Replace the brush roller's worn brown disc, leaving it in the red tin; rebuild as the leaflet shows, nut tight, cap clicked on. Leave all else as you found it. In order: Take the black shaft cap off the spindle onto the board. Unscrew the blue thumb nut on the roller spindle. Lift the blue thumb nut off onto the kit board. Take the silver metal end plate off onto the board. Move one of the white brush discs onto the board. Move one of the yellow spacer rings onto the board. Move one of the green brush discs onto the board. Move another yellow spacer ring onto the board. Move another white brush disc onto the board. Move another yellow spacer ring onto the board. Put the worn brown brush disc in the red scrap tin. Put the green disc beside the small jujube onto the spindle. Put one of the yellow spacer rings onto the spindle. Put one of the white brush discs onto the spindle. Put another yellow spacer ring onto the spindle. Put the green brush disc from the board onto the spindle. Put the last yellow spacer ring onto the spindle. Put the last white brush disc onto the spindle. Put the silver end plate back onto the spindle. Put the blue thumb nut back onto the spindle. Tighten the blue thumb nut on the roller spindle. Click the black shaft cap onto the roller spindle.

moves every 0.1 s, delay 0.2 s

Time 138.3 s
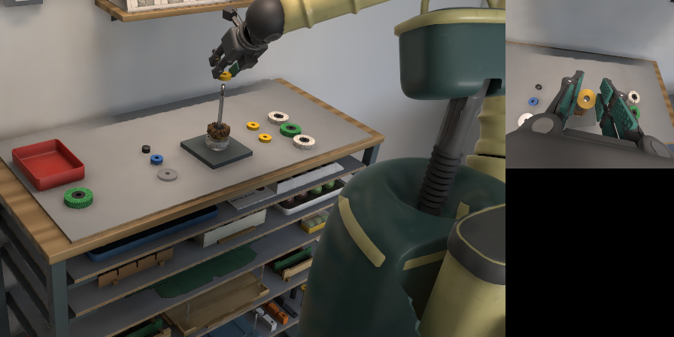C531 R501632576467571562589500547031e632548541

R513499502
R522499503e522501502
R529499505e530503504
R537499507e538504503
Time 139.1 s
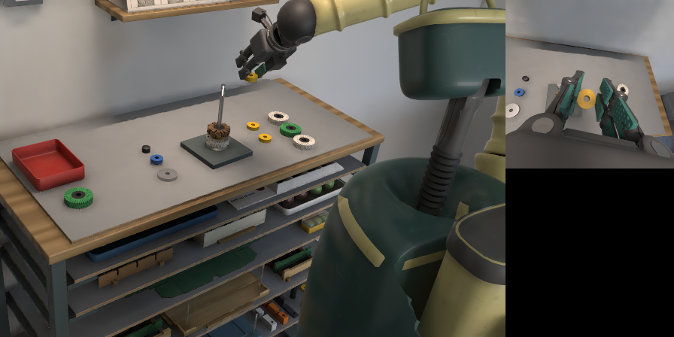C531 R519631578467571563588500547031e652551544

R531517506e531523519
R521526504e517514512
R513533501e505510510
R506541500e494509513
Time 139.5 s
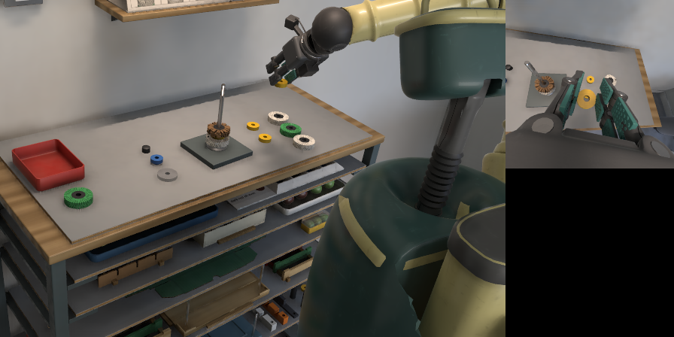C531 R537637582467571563589500546031e672564554

R502547500e486509516
R500550500e482510518
R500548499e481512519
R501544500e482513519
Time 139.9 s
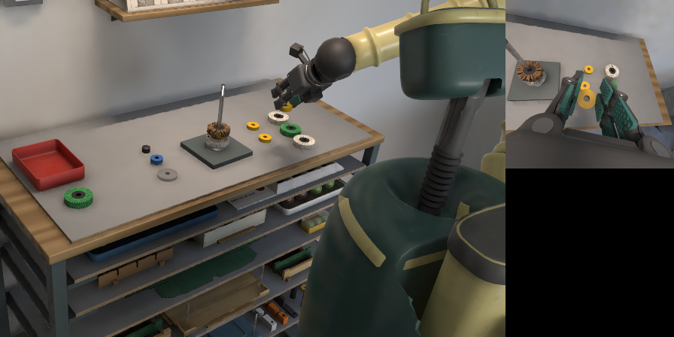C531 R540655582468571563589500546031e667568561

R500539500e483513518
R500529500e486509512
R499519499e487499502
R500512499e490497499
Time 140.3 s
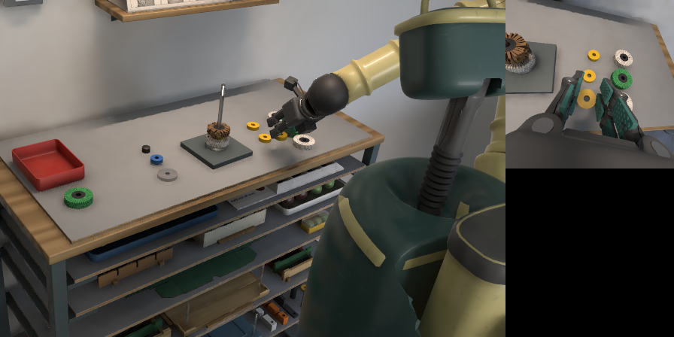C531 R540672582468571563589500546031e661572567

R500509500e494500501
R500508500
R499507500
R499504500
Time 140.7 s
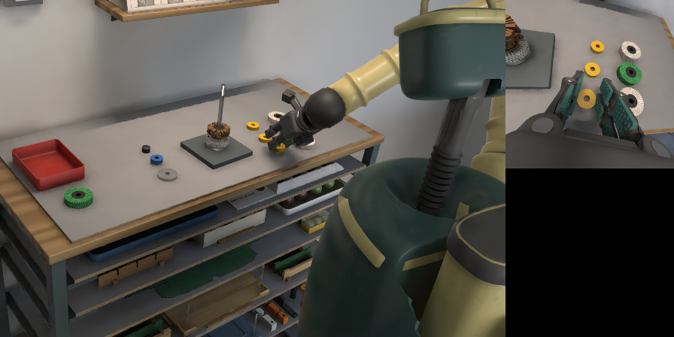C531 R540679582468571563589500546031e656573569

hold
hold
hold
R500500499500500500519
